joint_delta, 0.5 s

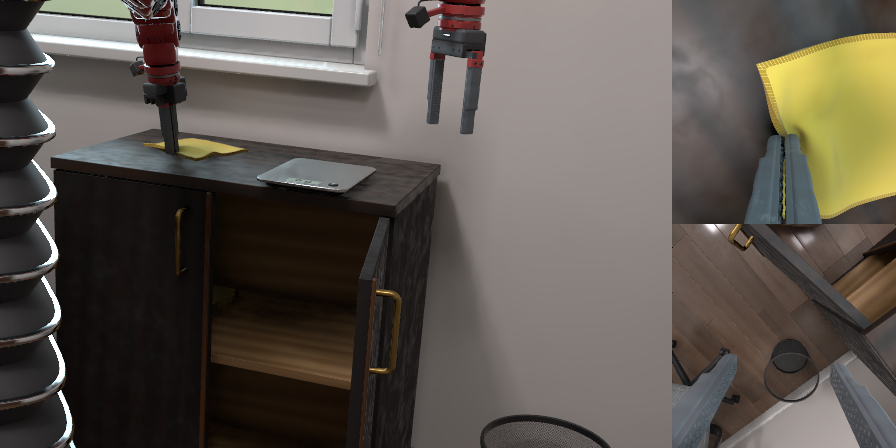R joints 21 35 -33 -8 16 -21 37, 597 40 947, 0 0 -100, 0 100 0, 80. L joints 32 13 22 9 40 -26 -129, 355 645 795, 16 8 -98, 87 46 17, 2. Torso joints 790. Camera -186 -1064 1144, 46 85 -27, 89 -46 7

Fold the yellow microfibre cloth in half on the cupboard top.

R502500498500502500500500 L536447531572602471671498
